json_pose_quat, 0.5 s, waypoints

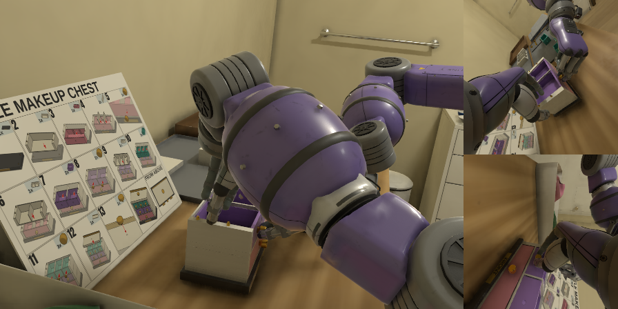R 523 79 89, 81 10 -58, -12 99 0, 2, tips 16 35 124, 16 58 126, 6 45 62, -10 43 56. L 587 144 141, 21 1 -98, -5 100 0, 36, tips 15 -21 124, 21 -73 125, 4 -72 125, -13 -72 121. Base. Camera 419 728 426, 24 -92 -32, -95 -28 9
{"right": {"position": [0.523, 0.079, 0.089], "rotation": [0.455, -0.051, 0.889, 0.028], "gripper": 0.002, "thumb": [0.016, 0.035, 0.124], "index": [0.016, 0.058, 0.126], "middle": [0.006, 0.045, 0.062], "ring": [-0.010, 0.043, 0.056]}, "left": {"position": [0.587, 0.144, 0.141], "rotation": [0.107, -0.025, 0.994, 0.000], "gripper": 0.036, "thumb": [0.015, -0.021, 0.124], "index": [0.021, -0.073, 0.125], "middle": [0.004, -0.072, 0.125], "ring": [-0.013, -0.072, 0.121]}, "base": [0.000, 0.000, 0.000]}

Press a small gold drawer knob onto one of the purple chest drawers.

{"right": {"position": [0.524, 0.079, 0.089], "rotation": [0.455, -0.051, 0.888, 0.027], "gripper": 0.000, "thumb": [0.016, 0.052, 0.117], "index": [0.020, 0.037, 0.117], "middle": [0.006, 0.045, 0.063], "ring": [-0.010, 0.042, 0.056]}, "left": {"position": [0.588, 0.124, 0.123], "rotation": [0.106, -0.018, 0.994, 0.003]}}
